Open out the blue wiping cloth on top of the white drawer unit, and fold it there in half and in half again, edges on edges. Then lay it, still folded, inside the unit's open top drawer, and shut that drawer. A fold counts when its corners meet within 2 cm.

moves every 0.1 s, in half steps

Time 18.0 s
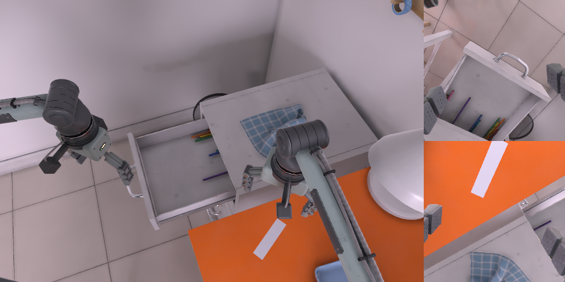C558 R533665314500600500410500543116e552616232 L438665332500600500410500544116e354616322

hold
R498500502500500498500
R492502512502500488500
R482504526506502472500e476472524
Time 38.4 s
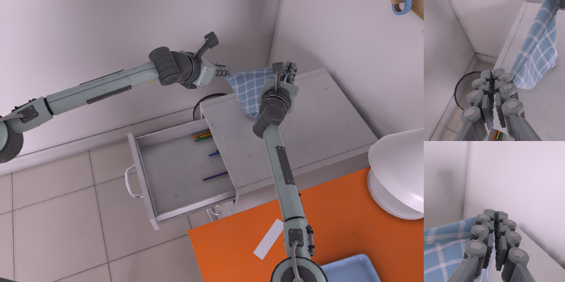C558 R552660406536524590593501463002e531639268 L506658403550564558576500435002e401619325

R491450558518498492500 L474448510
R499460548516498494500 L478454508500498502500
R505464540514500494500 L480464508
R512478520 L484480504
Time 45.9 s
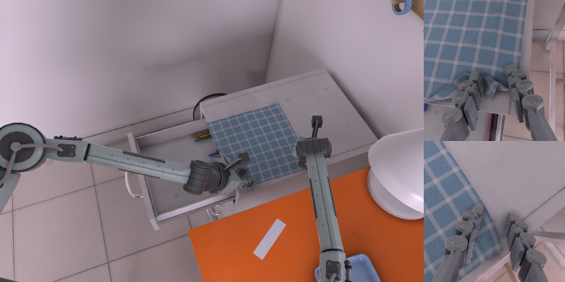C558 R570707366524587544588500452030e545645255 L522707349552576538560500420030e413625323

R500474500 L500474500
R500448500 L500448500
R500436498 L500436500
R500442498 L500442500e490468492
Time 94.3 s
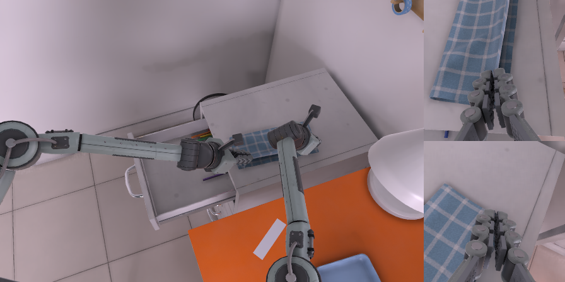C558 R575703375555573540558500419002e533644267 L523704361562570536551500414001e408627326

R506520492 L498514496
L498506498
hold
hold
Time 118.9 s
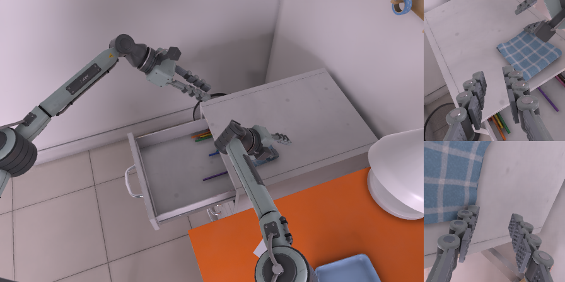C558 R548703369563571532563429532040e528637270 L493671397578563496495499400024e394643332

R498530500
R498520500
hold
hold
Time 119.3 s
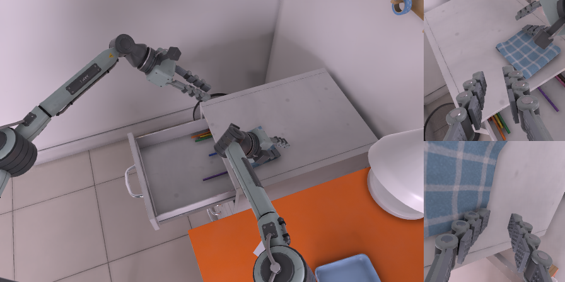C558 R548707370563570532563429532038e528640270 L493671397578563496495500400024e394643332

R500498500
R500486500
R500472500
R492458504
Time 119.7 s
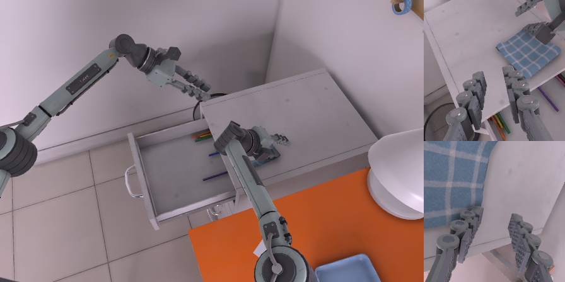C558 R547702370563571532563429532040e528638270 L493671397578563496495499400024e394643332

R478452508
R454456511
R438468513
R456484509
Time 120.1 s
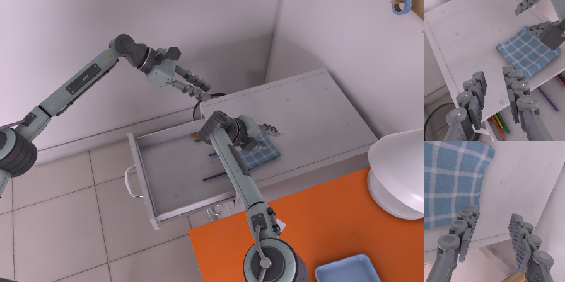C558 R537694372563571532563429532040e524634272 L493671397578563496495499400024e394643332

R486494504
hold
hold
R484508512498500506534
R470518523496500510500
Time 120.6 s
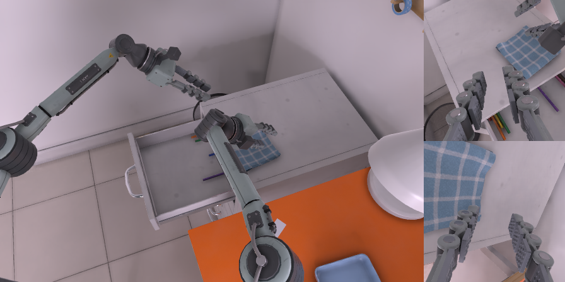C558 R536694373562572532564430533040e521634274 L493671397578563496495500400024e394643332

R472526521496500506500
R484528512500500500500
R490528504504500494500
R490530500504500492500
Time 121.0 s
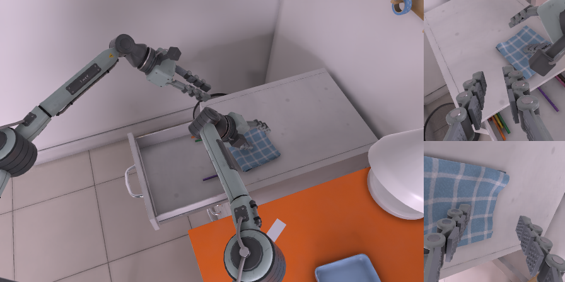C558 R531700376561573531565431533066e516639277 L493671397578563496495500400024e394643332

R478520502502500494500
R464506503
R454500503
R452500503
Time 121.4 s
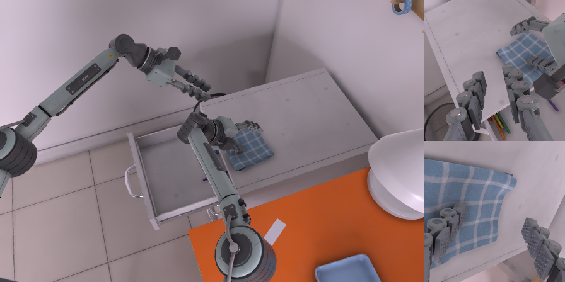C558 R524703377563571532563429532074e512640279 L493671397578563496495500400024e394643332

R454502505
R454498503
R460478495504500494500
R462458485506500488500e490464496
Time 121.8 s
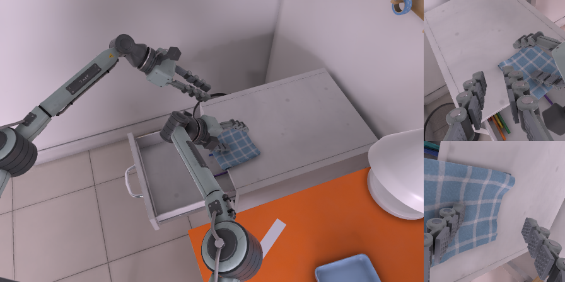C558 R514701377564569533562428531074e507639281 L493671397578563496495499400024e394643332

R458462473506500486500e490460496
R447480467506500486500
R443502465506500488500
R445520467506500488500
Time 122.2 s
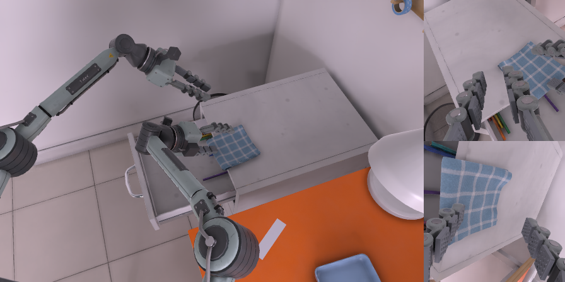C558 R503696371571560537554420528074e504633281 L493671397578563496495499400024e394643332

R453538471504500490500
R462554479504500492500
R476568488502502494500
R482572494502502494500
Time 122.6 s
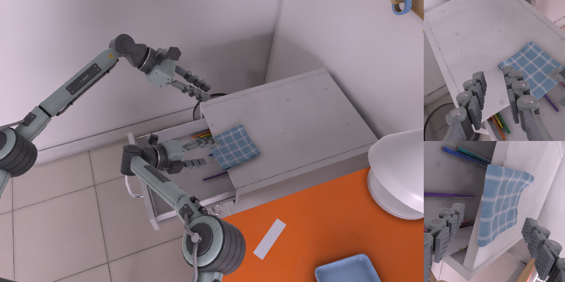C558 R495707366575554538548416525074e499638283 L493671397578563496495500400024e394643332

R492548496
hold
R500500500
hold
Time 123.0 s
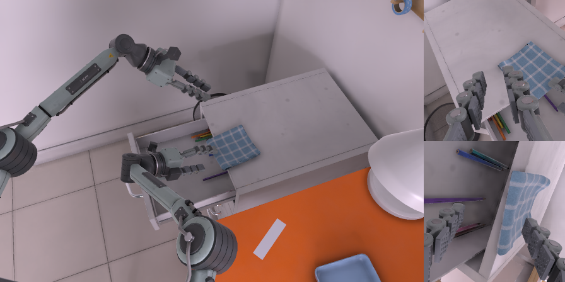C558 R494713366576553538547415524074e497643284 L493671397578563496495500400024e394643332

R504500502
R524500506
R544498513
R554496517
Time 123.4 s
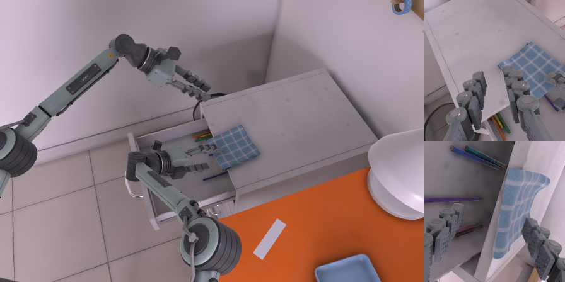C558 R499713367576553538547415524074e499643284 L493671397578563496495499400024e394643332

R550492519
R534480513
R516468506
R506462502
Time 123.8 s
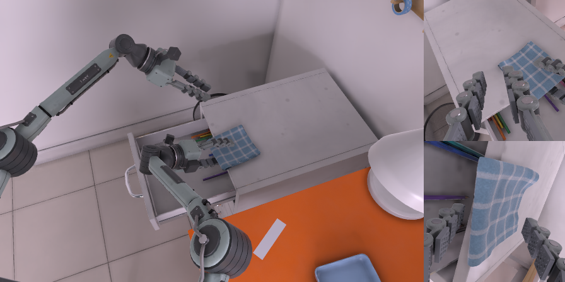C558 R506710370576553538547415524074e503640282 L493671397578563496495499400024e394643332

R506466502
R504480500
R502494500
hold
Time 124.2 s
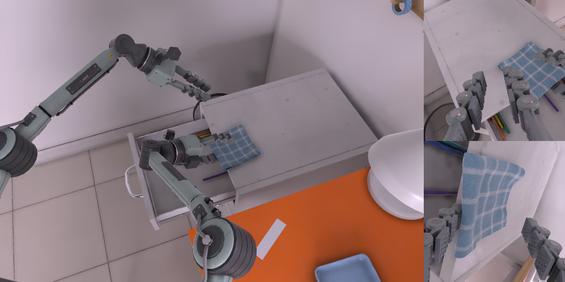C558 R507704370576553538547415524074e504637282 L493671397578563496495499400024e394643332

hold
R498500500500500500460
R500500500500500500460
R500500500500500500460
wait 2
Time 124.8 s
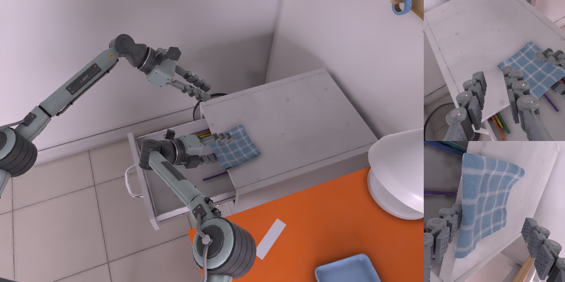C558 R507704370576553538547415524071e504637282 L493671397578563496495499400024e394643332

R500500500500500500460
R500500500500500500460
R500500500500500500460
R500500500500500500466
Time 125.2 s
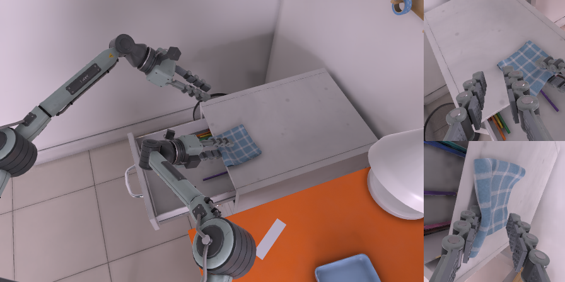C558 R507704370576553538547415524034e504637282 L493671397578563496495499400024e394643332

hold
hold
hold
hold
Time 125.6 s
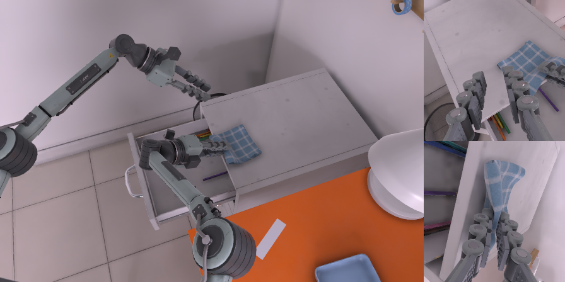C558 R507704370576553538547415524006e504637282 L493671397578563496495499400024e394643332

hold
hold
hold
hold
R470502499496500510500
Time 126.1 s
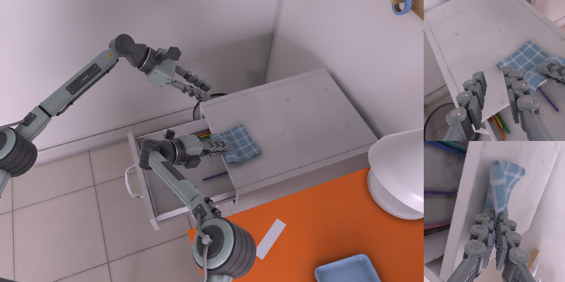C558 R506704370575554538548416524003e504637282 L493671397578563496495499400024e394643332

R440504499492500518500
R430512497490500520500
R436526495488502522500
R440540493488502522500
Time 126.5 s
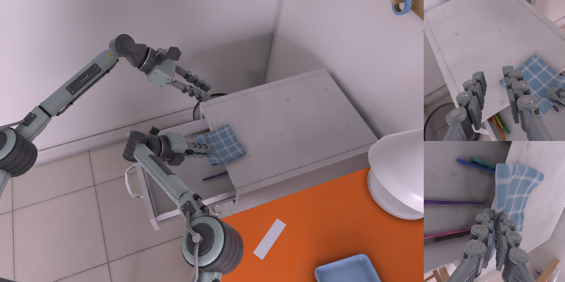C558 R492708369566568532561427530003e499639283 L493671397578563496495499400024e394643332

R446546491490502522500
R452548489492502522500
R458550489492502520500
R462550487492500518500
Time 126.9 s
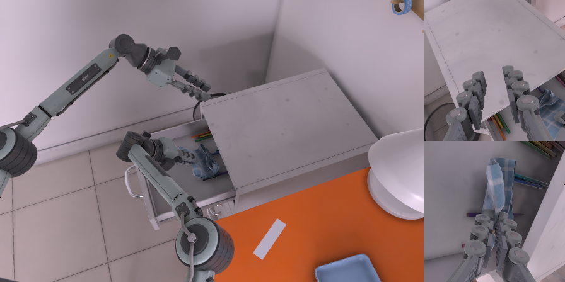C558 R483718367556578527571438534003e496646285 L493671397578563496495500400024e394643332

R462548487492500516500
R464546487492502516500
R466542489494502514500
R470536489496500512500
